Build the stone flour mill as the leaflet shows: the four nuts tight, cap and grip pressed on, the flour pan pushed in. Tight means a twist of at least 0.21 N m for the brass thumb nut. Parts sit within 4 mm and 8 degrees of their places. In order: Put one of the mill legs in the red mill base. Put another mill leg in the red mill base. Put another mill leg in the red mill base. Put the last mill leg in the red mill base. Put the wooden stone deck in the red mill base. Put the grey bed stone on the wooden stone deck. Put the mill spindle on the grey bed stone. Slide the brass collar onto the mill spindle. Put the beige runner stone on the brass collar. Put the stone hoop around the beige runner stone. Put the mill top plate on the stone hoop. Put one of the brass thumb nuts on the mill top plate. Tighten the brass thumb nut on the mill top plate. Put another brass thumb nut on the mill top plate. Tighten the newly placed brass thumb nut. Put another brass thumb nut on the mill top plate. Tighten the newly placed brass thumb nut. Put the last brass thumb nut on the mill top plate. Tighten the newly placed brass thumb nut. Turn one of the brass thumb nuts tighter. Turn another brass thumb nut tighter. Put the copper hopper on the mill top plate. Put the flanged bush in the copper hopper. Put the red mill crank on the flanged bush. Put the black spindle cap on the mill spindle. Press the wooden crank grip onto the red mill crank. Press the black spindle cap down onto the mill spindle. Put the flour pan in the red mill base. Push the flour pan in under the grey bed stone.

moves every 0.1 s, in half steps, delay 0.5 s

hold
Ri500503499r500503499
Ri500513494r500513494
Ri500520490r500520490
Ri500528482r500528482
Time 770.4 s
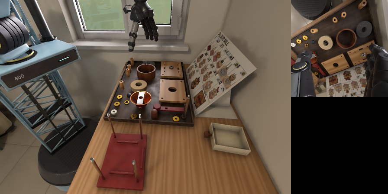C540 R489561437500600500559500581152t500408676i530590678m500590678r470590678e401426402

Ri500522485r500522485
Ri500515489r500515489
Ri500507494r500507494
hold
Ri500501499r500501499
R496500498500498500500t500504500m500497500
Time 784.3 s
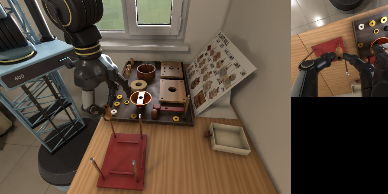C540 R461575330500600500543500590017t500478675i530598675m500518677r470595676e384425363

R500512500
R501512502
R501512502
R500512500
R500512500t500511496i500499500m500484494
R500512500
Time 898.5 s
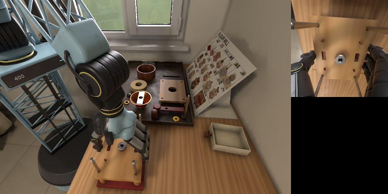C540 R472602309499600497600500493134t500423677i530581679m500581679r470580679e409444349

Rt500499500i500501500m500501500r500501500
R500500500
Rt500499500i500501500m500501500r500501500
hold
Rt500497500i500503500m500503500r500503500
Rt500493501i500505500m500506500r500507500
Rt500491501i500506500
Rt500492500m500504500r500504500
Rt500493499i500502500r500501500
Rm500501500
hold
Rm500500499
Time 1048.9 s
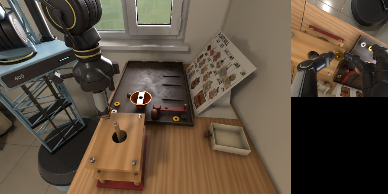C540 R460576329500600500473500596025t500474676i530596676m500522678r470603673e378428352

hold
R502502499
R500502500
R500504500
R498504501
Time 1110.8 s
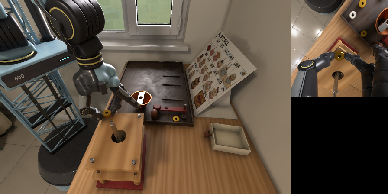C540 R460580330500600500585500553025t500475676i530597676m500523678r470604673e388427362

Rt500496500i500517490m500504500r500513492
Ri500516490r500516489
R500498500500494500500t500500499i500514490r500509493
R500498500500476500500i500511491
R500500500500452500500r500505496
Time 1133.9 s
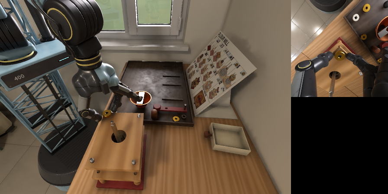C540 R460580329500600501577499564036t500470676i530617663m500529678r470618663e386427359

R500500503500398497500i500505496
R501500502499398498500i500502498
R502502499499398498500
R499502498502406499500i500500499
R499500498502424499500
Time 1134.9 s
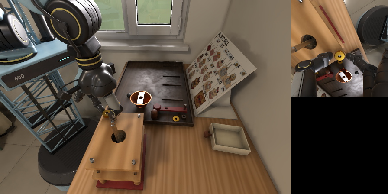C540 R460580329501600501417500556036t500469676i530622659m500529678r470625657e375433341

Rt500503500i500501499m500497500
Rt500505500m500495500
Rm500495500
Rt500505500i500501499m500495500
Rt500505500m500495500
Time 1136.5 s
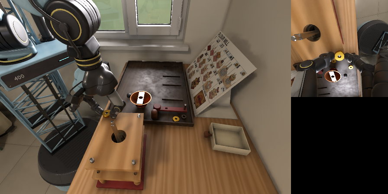C540 R460580329501600502407500536025t500475675i530612667m500523678r470610669e374434338

Ri500494504r500503498
hold
Ri500501499
R500500500500506500500i500502499
R500500500500522500500i500501499
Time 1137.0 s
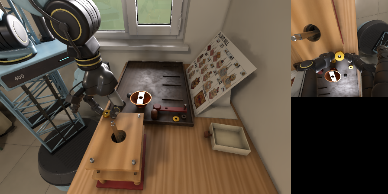C540 R460580329501600502407500536025t500475675i530608670m500523678r470605672e374434338

R500500500500540500500
R500500500500552500500i500501499
R500500500500556503500i500498501
R500500500500558503500
R500500500501558502500
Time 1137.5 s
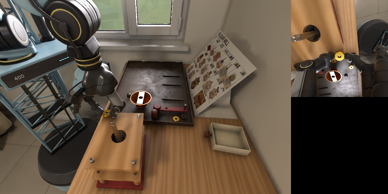C540 R460580329501600502408500539025t500475675i530606672m500523678r470605672e374434338

R499500498500558500500i500497501r500502498
R499500498500558500500
R500500500501560502500i500498501
R500500500501560502500i500496502
R500500500501558502500
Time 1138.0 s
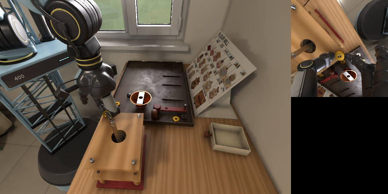C540 R460580329500600502436499577025t500475675i530603673m500523678r470605672e377432343

R498500501500558503500
R500500500501558502500
R500500500500558500500
R499500498500558500500i500498500
R500500500501558502500
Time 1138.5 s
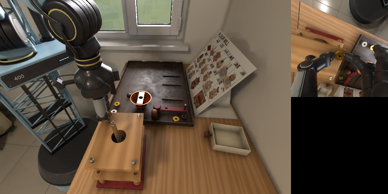C540 R460580329501600502484499599025t500475675i530599675m500523678r470602674e380430349

R500500500501558502500
R500500500501558502500
R498500501501558502500
R500500500501556502500
R500500500500550500500
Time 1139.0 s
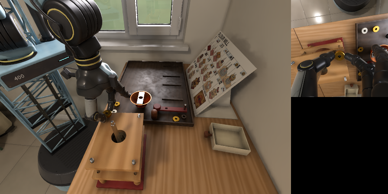C540 R460580329501600501535498594024t500475675i530595676m500523678r470601674e383428355

R500500500498540501500
R500500500500522500500
hold
hold
R500500500498500501500t500506498m500490497r500506497
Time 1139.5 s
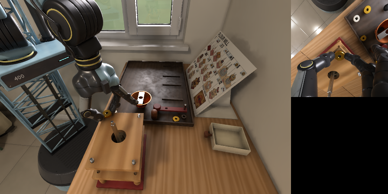C540 R460580330501600502574498568024t500475675i530595676m500523678r470601674e386427359

R500500500497496503500t500502499m500496499r500502499
R498498501496478501500t500499500m500501500r500499500
R498498501497456500500
R499500498500430500500t500499500m500501500
R502500499500410500500t500499500r500497502
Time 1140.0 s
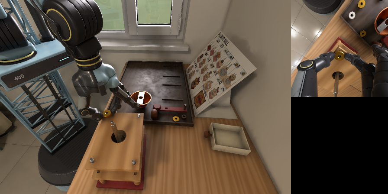C540 R460580330501600502585499553024t500475675i530595676m500523678r470602674e387427361

R502500499500400500500t500497500i500505498m500502500r500501500
R498500501500396500500t500497500m500504500
R498500501500396500500t500497500r500505497
R500500500500398500500i500510494r500510493
R500502500500398500500i500516490r500508495
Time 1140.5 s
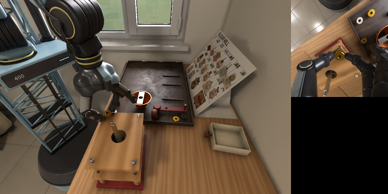C540 R460580329500600500560500580028t500473676i530595676m500525678r470601674e386427360

R500502500500398500500t500499500i500516490r500514490
R499502498500398500500i500513491
R500500500500400500500i500509493r500508494
R500500500502418499500i500507494r500505496
R500500500502440499500i500505496r500505496
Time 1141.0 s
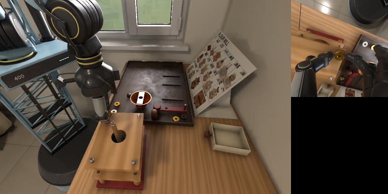C540 R460580330500600500472501596035t500470676i530603672m500529678r470605672e381429351

R500500500500468500500i500503498
Ri500502499r500505496
Ri500501499r500505495
Rr500505495
Rr500505496
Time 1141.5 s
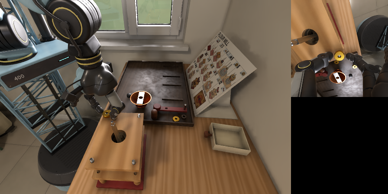C540 R460580329501600500410501544036t500470676i530621659m500529678r470615665e375433341

Ri500501499
R501500502
hold
hold
hold
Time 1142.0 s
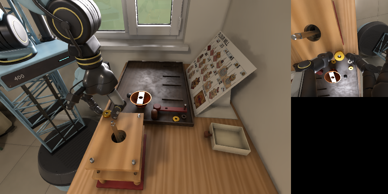C540 R460580329500600500406501535036t500470676i530624657m500529678r470619662e374434339

Rt500503500m500496500
Rt500504500m500495500
Rt500504500m500495500
Rt500504500m500495500
Rt500504501m500494500
Rt500499500m500499499
Rt500502499i500499501m500495498r500498501
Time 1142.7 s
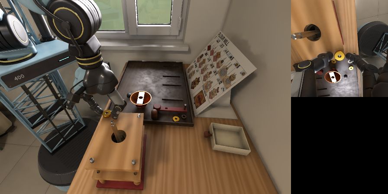C540 R460580329501600500407501536034t500470676i530624657m500527678r470625657e374434339

Rt500505498i500496504m500490496r500495504
R500500500t500507498i500493506m500487496r500493506
Rt500507498i500492506r500492506
Rt500507498i500492506r500492506
Ri500492506r500492506
Ri500492505r500492505
Ri500492505r500492505
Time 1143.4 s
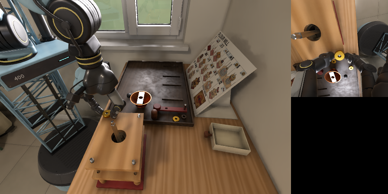C540 R460580330501600500407501536026t500474676i530623658m500523678r470622659e374434339

Ri500492505r500492505
Ri500492505r500492505
Ri500492505r500492505
Ri500491504r500493504
hold
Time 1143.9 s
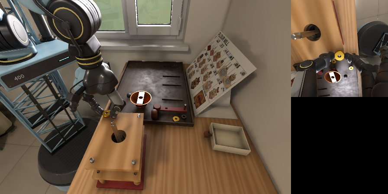C540 R460580330501600500407501536025t500474675i530611667m500523678r470611667e374434339

R500500500500508500500i500495502
R500500500500522500500
R500500500500538500500
R500500500500550500500
R500500500500558500500
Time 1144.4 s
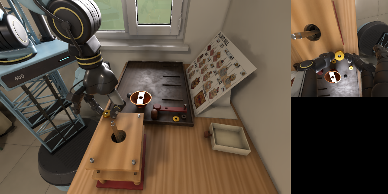C540 R460580330501600500407501536025t500474675i530599674m500523678r470599675e374434339

R500500500500560500500
R500500500500560500500
R500500500500560500500
R500500500502560499500
R500500500502560499500
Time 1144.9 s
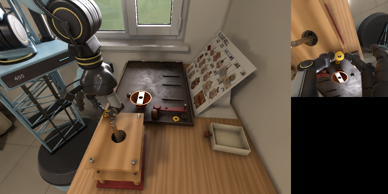C540 R460580330501600500418501557025t500474675i530595676m500522678r470597676e376432342

R500500500500558500500
R500500500500558500500
R500500500500558500500
R500500500500560500500
R500500500500560500500
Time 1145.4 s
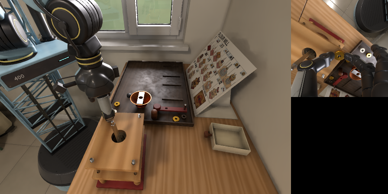C540 R460580330501600500459500591024t500474675i530595676m500522678r470597676e379430348

R498500501500560500500
R498500501502558499500
R500500500502558499500
R500500500501560502500
R500500500501560502500
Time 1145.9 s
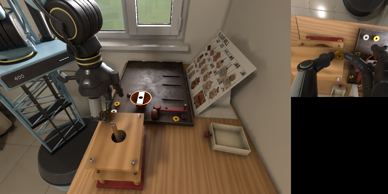C540 R460580330501600500511500599024t500474675i530595676m500522678r470597676e382428354

R498500501500556500500
R498500501500548500500
R498500501500536500500
R500500500500518500500
hold
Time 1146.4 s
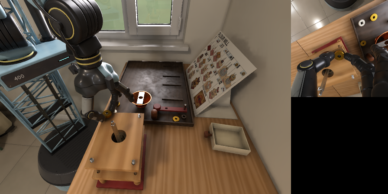C540 R460580330501600500560500580024t500474675i530595676m500522678r470597676e385427359

hold
Rt500504499m500494498
Rt500501500m500499500
Rt500499500m500501500
hold
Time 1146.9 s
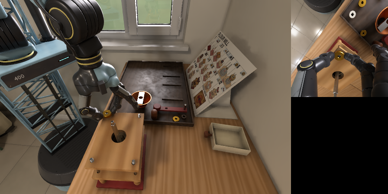C540 R460580330501600499585500552024t500474675i530595676m500522678r470597676e387427362

Rt500499500m500501500
Rt500499500m500501500
Rt500496500m500504500
Rt500495500m500505500
Rt500497500m500505500
Rt500500499m500504500
R500500500500492500500t500501500
R499500498500474500500
R499500498500450500500m500499500
R499500498500426500500
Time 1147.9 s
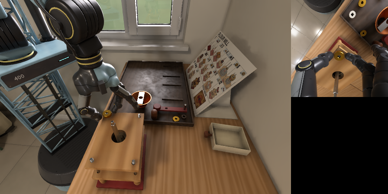C540 R460580330501600499585500553034t500469676i530595676m500527678r470597676e387427362

R500500500500408500500i500502499r500502499
R500500500500400500500i500513493m500501500r500512493
R502502499500398500500i500519490m500501500r500516491
R500500500500398500500i500518490r500516490
R500500500500396500500t500499500
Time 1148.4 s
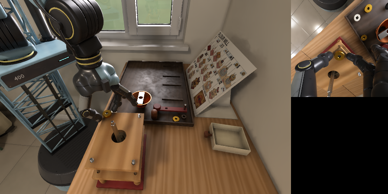C540 R460580330501600499569500572036t500470676i530595676m500529678r470597676e386427361

R500500500500396500500i500506495r500505496
R500500500500398500500i500506495r500510492
R500500500500398500500i500506495
R498500501500404500500i500506495
R500500500500422500500i500505496r500504496
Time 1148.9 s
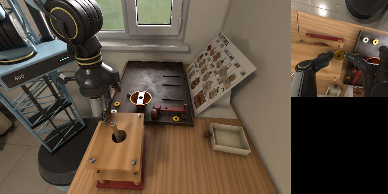C540 R460580330501600500487500599036t500470676i530613666m500529678r470614666e382429352

R500500500500446500500r500502498
R500500500500474500500r500502498
R500500500500492500500i500501499r500505496
hold
Rr500503497
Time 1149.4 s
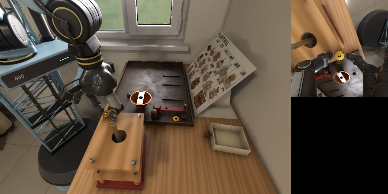C540 R460580330500600500414500552037t500469676i530621660m500529678r470622659e376432342

Rt500502500m500498500
Rt500505500m500495500
hold
Rt500505500m500496500
Rt500505500m500496500
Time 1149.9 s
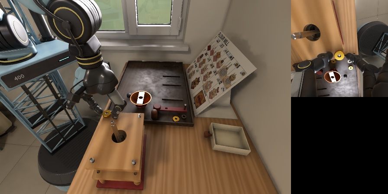C540 R460580330500600500406500535037t500469676i530624657m500529678r470625657e374434339

Rt500499500m500495500
Rt500501500m500499500
Rt500504499i500498502m500494498r500497502
Rt500508497i500493506m500491496r500493506
Rt500509497m500489496r500493506
Rt500509497i500492506m500489496r500492506
Ri500492506r500492506
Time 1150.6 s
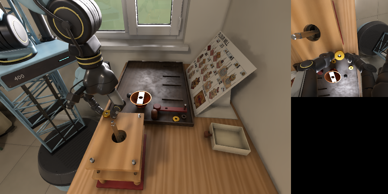C540 R460580330500600500407500536027t500473676i530624657m500523678r470625657e374434339

Ri500492506r500492506
Ri500492505r500492505
Ri500492505r500492505
R500500500500504500500i500492505r500492505
R500500500500518500500i500492505r500492505
R500500500500534500500i500492505r500492504
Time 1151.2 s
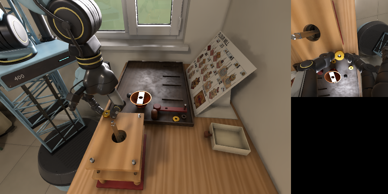C540 R460580330500600500407500536025t500474676i530615664m500523678r470615665e374434339

R498500501500548500500
R498500501500556500500r500496502
R498500501500560500500i500499500r500496502
R500500500500560500500
R500498500498560501500
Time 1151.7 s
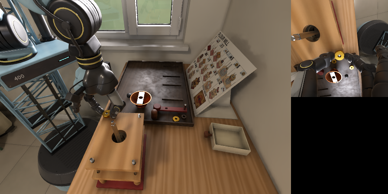C540 R460580330500600500409500541025t500475675i530603672m500523678r470603672e375434340

R498498501498558501500i500498501r500499500
R498500501500558500500
R498500501500560500500
R500498500500560500500
R500498500500558500500
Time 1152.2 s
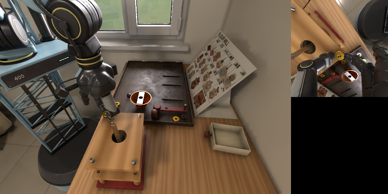C540 R460580330501600500438500579024t500475676i530598675m500522677r470595676e378431345

R498498501500558500500
R498500501500560500500
R500500500500560500500
R500498500500558500500
R498498501500558500500
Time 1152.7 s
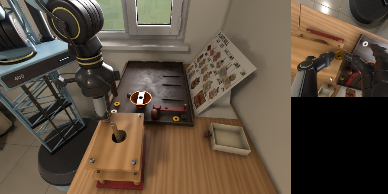C540 R460580330500600499487501599024t500475676i530596676m500522677r470594676e381429352

R498498501500558500500
R498500501500560500500
R500500500500558500500
R500498500500550500500
R500498500500540500500
